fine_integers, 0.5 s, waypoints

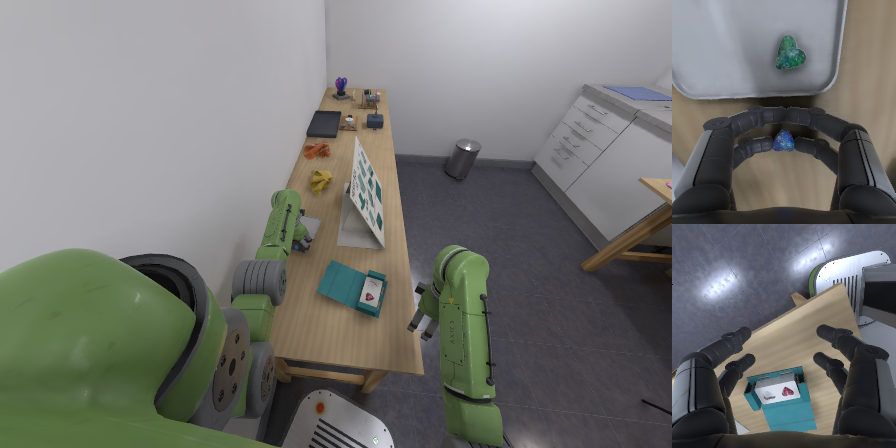R 419 -93 97, 0 0 -100, -98 18 0, 72, tips 18 -44 146, 18 44 146, -18 44 147, -18 -44 147. L 544 401 1, 5 0 -100, 7 -100 0, 0, tips 18 8 130, 18 -4 130, -18 -18 130, -18 19 130. Base. Head 24 47. Camera 106 34 731, 62 28 -74, 41 -91 0
41916,-9333,9693,20081,-24143,46,7223,1838,-4380,14619,1842,4442,14644,-1842,4410,14668,-1842,-4437,14663,54372,40143,79,-31359,-1039,-822,0,1848,774,13040,1842,-438,13019,-1842,-1823,13017,-1842,1875,13010,0,0,0,4240,8238

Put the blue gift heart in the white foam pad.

41902,-9337,9702,20085,-24148,40,7243,1838,-4442,14619,1842,4471,14645,-1842,4461,14669,-1842,-4465,14664,55932,40978,1247,-30829,-1647,-4573,38,1849,531,12891,1842,18,12755,-1842,-1392,12840,-1842,1444,12835,-2,2,1,4236,8237
